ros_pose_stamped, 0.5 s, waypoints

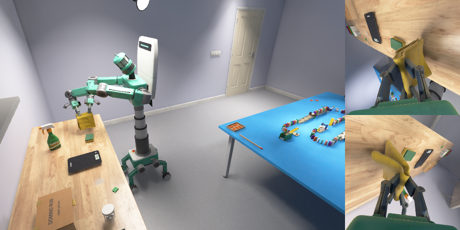R 498 60 323, 29 71 -64, -16 70 70, 8. L 582 77 324, -13 68 -72, 15 -70 -69, 9. Base. Camera 549 1779 1103, -42 -78 -46, -88 47 0
right_pose: {position: {x: 0.4981, y: 0.0599, z: 0.3229}, orientation: {x: -0.018, y: 0.907, z: 0.388, w: 0.166}}
right_gripper: {position: 0.0082}
left_pose: {position: {x: 0.5820, y: 0.0771, z: 0.3237}, orientation: {x: -0.923, y: -0.096, z: 0.032, w: 0.372}}
left_gripper: {position: 0.0085}
base: {forward: 0.0000, left: 0.0000, turn_left: 0.000}

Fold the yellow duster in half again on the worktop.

right_pose: {position: {x: 0.4978, y: 0.0600, z: 0.3225}, orientation: {x: -0.016, y: 0.907, z: 0.388, w: 0.164}}
right_gripper: {position: 0.0042}
left_pose: {position: {x: 0.5825, y: 0.0772, z: 0.3228}, orientation: {x: -0.923, y: -0.094, z: 0.032, w: 0.373}}
left_gripper: {position: 0.0042}
